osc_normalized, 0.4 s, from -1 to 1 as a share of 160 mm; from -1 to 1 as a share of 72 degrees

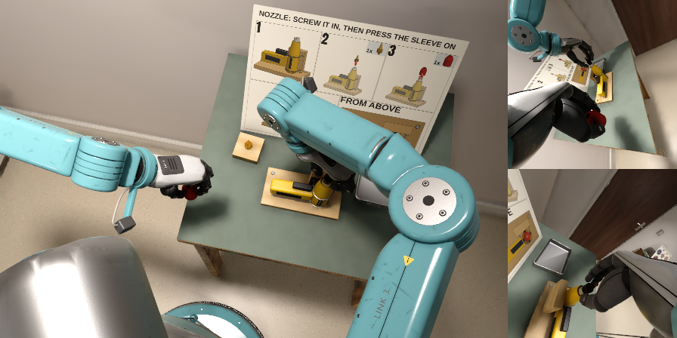R 484 -171 161, 0 0 -100, -27 -96 0, 24, tips 15 28 124, 24 67 125, 7 66 125. L 371 69 180, 0 0 -100, -64 77 0, 19, tips 15 -29 124, 24 -63 125, 6 -63 126. Base. Camera 157 -124 975, 34 11 -93, 31 -95 0

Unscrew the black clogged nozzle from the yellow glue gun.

[0.000, 0.000, 0.000, 0.000, 0.000, 0.000, 0.77, -0.002, 0.048, 0.005, -0.001, -0.047, 0.000, 0.000, -0.048, 0.006, 0.000, 0.000, 0.000, 0.000, 0.000, 0.000, 0.91, 0.000, 0.000, 0.000, 0.000, 0.000, 0.000, 0.000, 0.000, 0.000, 0.000, 0.000, 0.000]
